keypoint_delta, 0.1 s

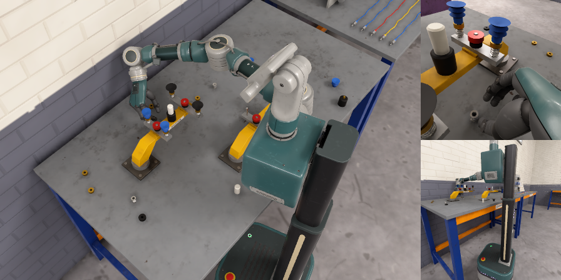R -225 1234 997, 46 87 -19, -37 0 -93, 25, tips 15 27 124, 24 67 125, 6 67 125, -10 40 66, -21 39 60. Base. Camera 2155, -1 82 58, 100 2 0

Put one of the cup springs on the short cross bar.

R503506498t500500500i500500500m500500500r500500500l501499500 B500500500
